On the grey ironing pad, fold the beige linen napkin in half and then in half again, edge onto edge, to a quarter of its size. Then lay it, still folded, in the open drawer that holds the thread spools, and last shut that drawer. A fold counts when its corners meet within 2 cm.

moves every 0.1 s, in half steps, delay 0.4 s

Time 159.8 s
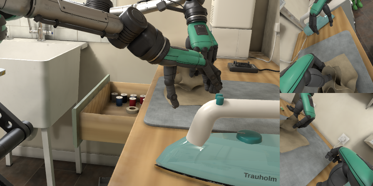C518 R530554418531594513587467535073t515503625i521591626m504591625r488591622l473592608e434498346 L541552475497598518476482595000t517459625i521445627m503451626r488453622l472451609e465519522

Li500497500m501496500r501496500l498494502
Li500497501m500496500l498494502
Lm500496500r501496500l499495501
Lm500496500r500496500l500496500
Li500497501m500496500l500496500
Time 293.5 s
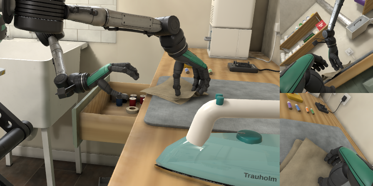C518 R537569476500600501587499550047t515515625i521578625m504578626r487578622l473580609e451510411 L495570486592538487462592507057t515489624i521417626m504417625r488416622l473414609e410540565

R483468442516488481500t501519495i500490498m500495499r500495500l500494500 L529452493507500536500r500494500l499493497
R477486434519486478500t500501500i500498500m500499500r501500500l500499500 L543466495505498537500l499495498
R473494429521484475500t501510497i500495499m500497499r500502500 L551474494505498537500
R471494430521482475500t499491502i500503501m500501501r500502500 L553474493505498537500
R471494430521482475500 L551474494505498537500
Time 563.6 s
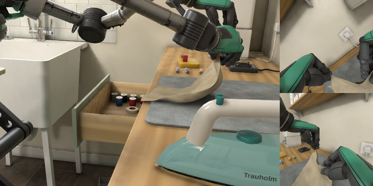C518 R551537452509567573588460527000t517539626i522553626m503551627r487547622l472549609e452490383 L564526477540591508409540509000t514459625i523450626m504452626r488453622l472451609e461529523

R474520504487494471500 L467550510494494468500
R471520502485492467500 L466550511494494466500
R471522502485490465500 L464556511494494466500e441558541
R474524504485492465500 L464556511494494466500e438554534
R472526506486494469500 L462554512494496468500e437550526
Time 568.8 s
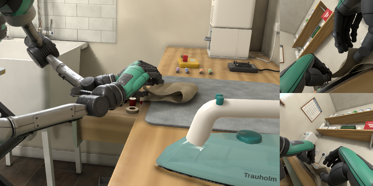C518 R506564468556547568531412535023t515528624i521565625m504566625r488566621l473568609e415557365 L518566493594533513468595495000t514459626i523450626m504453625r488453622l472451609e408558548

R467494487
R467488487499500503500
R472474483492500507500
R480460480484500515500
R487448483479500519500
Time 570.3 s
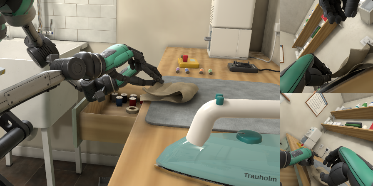C518 R494552460549564559542423548023t515528624i521565625m504566625r488566621l473569609e409554354 L518566493594533513468595495000t514459626i523450626m504453625r488453622l472451609e408558548

R568488545495506504500e563474555
R565496548495504504500e560464552
R565504548495502504500e558460551
R567510547495502504500e555456554
R565514548497502503500e553452557
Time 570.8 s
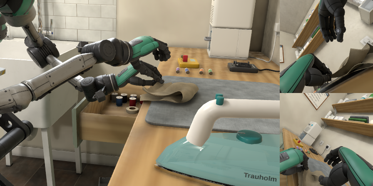C518 R511548472548570553547428551041t515519624i521575626m504575626r488576621l473577609e425550366 L518566493594533513468595495000t514459626i523450626m504453625r488453622l472451609e408559548

R565512548497502503500e550444558
R559516544497502503500e544440560
R550522537e532452556
R538526526e519470551
R526530518e509486541
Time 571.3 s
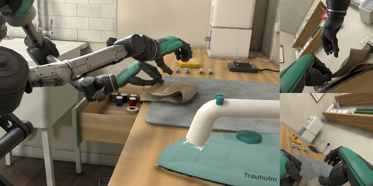C518 R528551484546574550551432553041t515519624i521575625m504575626r488576621l473577609e440539380 L518566493594533513468595495000t514459626i523450626m504453625r488453622l472451609e408558548

R519522510500500500500e506490532
R510514505e503496518
Re500500506
hold
hold
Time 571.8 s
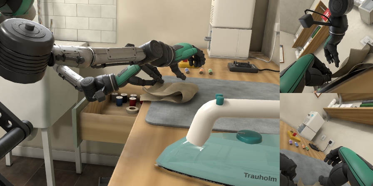C518 R539557491545575548552434554041t515519624i521575625m504575626r488576621l473577609e448528393 L518566493594533513468595495000t514459626i523450626m504453625r488453622l472451609e408558548

R502510499
R504518500
R503520501
R500518500
R499514498
R499510498
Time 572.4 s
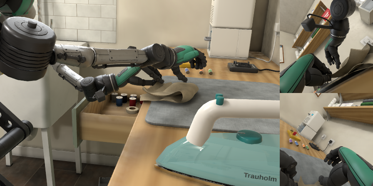C518 R540559492545575548552434554041t515519624i521575626m504575626r488576621l473577609e448527396 L518566493594533513468595495000t514459626i523450626m504453625r488453622l472451609e408558548

hold
R500502500
hold
hold
hold
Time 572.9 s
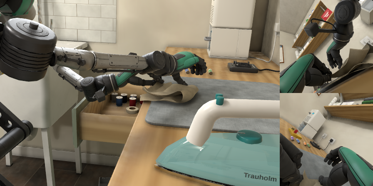C518 R540563492545575548552434554041t515519624i521575625m504575626r488576621l473577609e448528397 L518566493594533513468595495000t514459626i523450626m504453625r488453622l472451609e408558548

hold
R498500501
R498502501
R500504500
R500504500
R500502500
R500504500
R507504497
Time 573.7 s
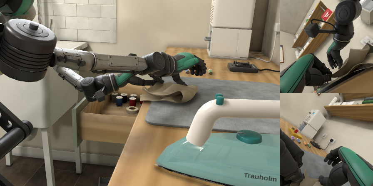C518 R540564492545575548552434554041t515519624i521575625m504575626r488576621l473577609e448529398 L518566493594533513468595495000t514459626i523450626m504453625r488453622l472451609e408558548

R513504495
R519502493
R519504493
R519504493t499498500
R519504493
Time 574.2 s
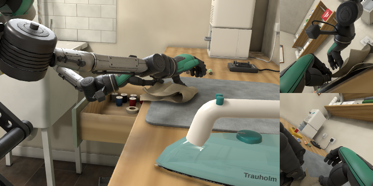C518 R541565492545575548552434554041t515519624i521575625m504575626r488576621l473577609e448528398 L518566493594533513468595495000t514459626i523450626m504453625r488453622l472451609e408558548

R521502492
R521502492t497496501
R519504493
R519504493t496495501
R513504495
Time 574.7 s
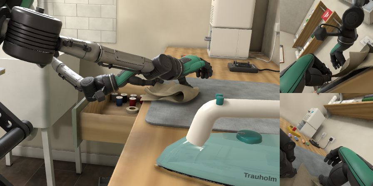C518 R545566490545575548553434554039t517521624i521575626m504575626r488576621l473577609e450522403 L518566493594532513468595495000t514459626i523450626m504453625r488453622l472451609e408558548

Rt496494500
Rt495494500
Rt495494500
R501502497t495494500
R497490497
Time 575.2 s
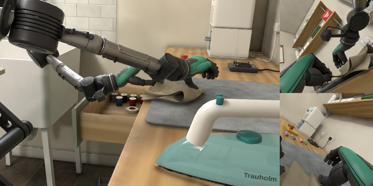C518 R550566489545575548553434554039t517520625i521575626m504575626r488576621l473577609e449519411 L518566493594532513468595495000t514459626i523450626m504453625r488453622l472451609e408558548

R493472492t496493500
R481460484
R470456473498500501500t501502500
R462460461t503504500
R458464456t503504500
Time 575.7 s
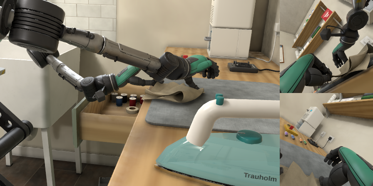C518 R549564488545575548553434554044t513516624i521575625m504575626r488576621l473577609e450518409 L518566493594533513468595495000t514459626i523450626m504453625r488453622l472451609e408558548

R457470454e485514414
R457470454499498503500e484498423
R458472456t500501500e482496430
R459476460499498503500e481496439
R464482467499500503500e484494451
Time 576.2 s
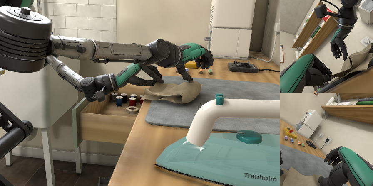C518 R541554480545576547553435554043t515517624i521575625m504575626r488576621l473577609e449522386 L518566493594533513468595495000t514459626i523450626m504453625r488453622l472451609e408558548

R473484474e488490462
R484492487e494492479
Re500496494
hold
hold
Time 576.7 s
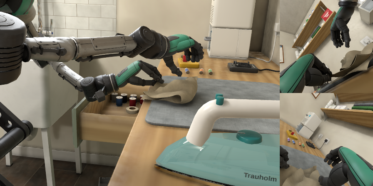C518 R531548469544577546554436555042t515518624i521575625m504575626r488576621l473577609e445522369 L518566493594532513468595495000t514459626i523450626m504453625r488453622l472451609e408558548

hold
hold
hold
hold
hold
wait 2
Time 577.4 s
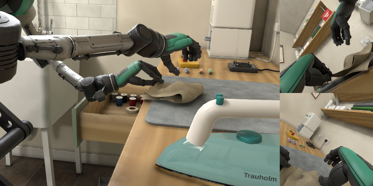C518 R530547468544577546554436555042t515518624i521575625m504575626r488576621l473577609e444521366 L518566493594533513468595495000t514459626i523450626m504453625r488453622l472451609e408558548

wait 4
L508496504500502506500
L517494504500506511500
L521492505499508515500
L521492505497510516500
L521494505499508515500
L518498504499508515500
L518502504499508513500
L514506503500506511500
